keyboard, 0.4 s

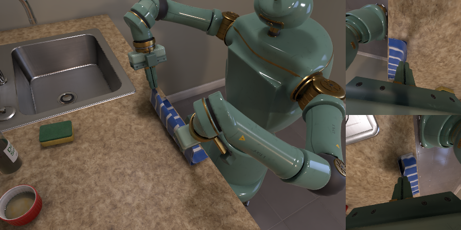R -34 531 612, 21 94 -28, 89 -6 45, 2. L 81 530 376, -10 94 34, -89 6 -44, 2. Camera 638, 5 74 67, 100 -6 0

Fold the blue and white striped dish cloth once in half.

R> a46 f48 s23 i4 l7 L> a48 f47 s23 i4 l7
